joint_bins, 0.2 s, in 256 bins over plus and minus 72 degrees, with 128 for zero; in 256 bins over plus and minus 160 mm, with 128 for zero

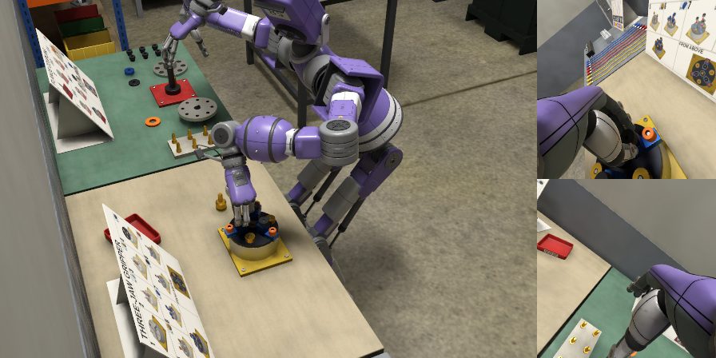R joints 133 48 -51 125 -94 115 -109, 422 -156 331, 0 0 -100, 100 0 0, 96, tips 15 -12 123, 21 106 124, 4 106 125, -13 107 122. L joints 142 60 -112 112 71 -108 133, 484 355 122, 1 -1 -100, -7 -100 1, 18, tips 14 -30 124, 24 -63 125, 7 -64 125, -10 -43 56. Torso joints 357. Base. Camera 888 1447 1211, -32 -70 -64, -90 43 -2

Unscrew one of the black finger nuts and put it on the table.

128 128 128 128 128 128 128 255 128 128 128 128 128 128 128 128 128 128 128 128 129 126 126 125 132 127 133 8 128 128 128 128 128 128 128 128 128 128 128 128 128 128 128 128
